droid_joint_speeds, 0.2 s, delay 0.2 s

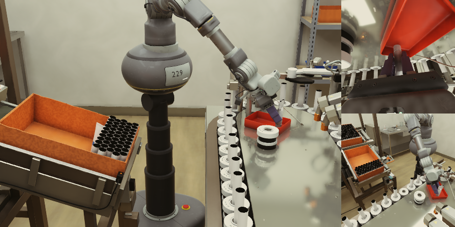R joints 28 76 37 85 -17 9 -52, 652 57 59, 39 43 -82, -72 69 2, 22. Torso joints 385. Camera 1456 -1140 641, -71 60 -38, 65 76 -1

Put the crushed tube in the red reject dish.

[0.00, 0.01, 0.00, -0.01, 0.00, 0.00, 0.00, 0.87, 0.000]
